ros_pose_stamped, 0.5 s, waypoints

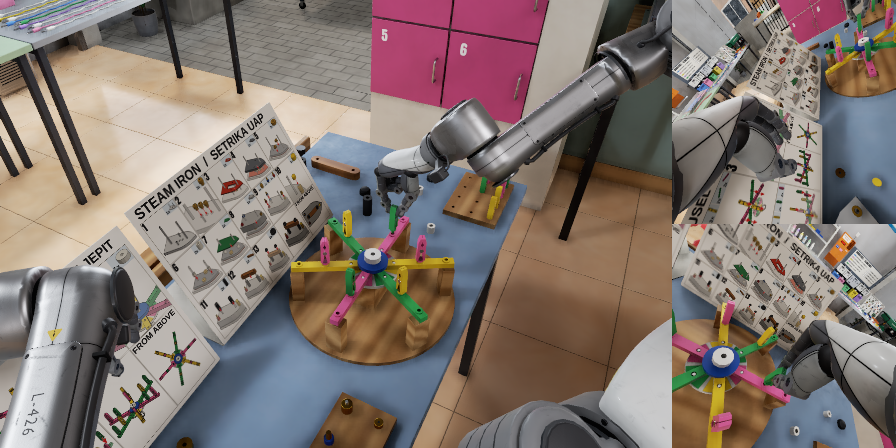R 642 14 161, 1 1 -100, 86 50 2, 0, tips 17 38 134, 17 60 135, 7 49 68, -11 47 60. L 484 533 244, 0 0 -100, -92 40 0, 32, tips 15 -27 134, 25 -75 135, 7 -75 135, -11 -44 71. Base. Camera -8 464 804, 68 -34 -66, -46 -89 -2
right_pose: {position: {x: 0.6423, y: 0.0139, z: 0.1615}, orientation: {x: 0.499, y: 0.867, z: 0.006, w: 0.005}}
right_gripper: {position: 0.0000}
right_thumb: {thumb_x: 0.0166, thumb_y: 0.0383, thumb_z: 0.1337}
right_index: {index_x: 0.0174, index_y: 0.0600, index_z: 0.1354}
right_middle: {middle_x: 0.0071, middle_y: 0.0487, middle_z: 0.0678}
right_ring: {ring_x: -0.0109, ring_y: 0.0470, ring_z: 0.0600}
left_pose: {position: {x: 0.4836, y: 0.5326, z: 0.2438}, orientation: {x: -0.548, y: 0.837, z: -0.001, w: 0.001}}
left_gripper: {position: 0.0322}
left_thumb: {thumb_x: 0.0146, thumb_y: -0.0265, thumb_z: 0.1342}
left_index: {index_x: 0.0253, index_y: -0.0748, index_z: 0.1351}
left_middle: {middle_x: 0.0067, middle_y: -0.0752, middle_z: 0.1354}
left_ring: {ring_x: -0.0108, ring_y: -0.0436, ring_z: 0.0714}
base: {forward: 0.0000, left: 0.0000, turn_left: 0.000}

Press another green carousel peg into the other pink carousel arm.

right_pose: {position: {x: 0.6440, y: 0.0129, z: 0.1595}, orientation: {x: 0.485, y: 0.875, z: 0.006, w: 0.004}}
right_thumb: {thumb_x: 0.0193, thumb_y: 0.0649, thumb_z: 0.1223}
right_index: {index_x: 0.0228, index_y: 0.0333, index_z: 0.1225}
right_middle: {middle_x: 0.0071, middle_y: 0.0481, middle_z: 0.0680}
right_ring: {ring_x: -0.0108, ring_y: 0.0464, ring_z: 0.0604}
left_pose: {position: {x: 0.4842, y: 0.5328, z: 0.2434}, orientation: {x: -0.548, y: 0.837, z: -0.001, w: 0.001}}
left_gripper: {position: 0.0321}
left_thumb: {thumb_x: 0.0144, thumb_y: -0.0258, thumb_z: 0.1342}
left_index: {index_x: 0.0253, index_y: -0.0740, index_z: 0.1351}
left_middle: {middle_x: 0.0067, middle_y: -0.0756, middle_z: 0.1354}
left_ring: {ring_x: -0.0108, ring_y: -0.0436, ring_z: 0.0715}
base: {forward: -0.0001, left: 0.0002, turn_left: 0.000}
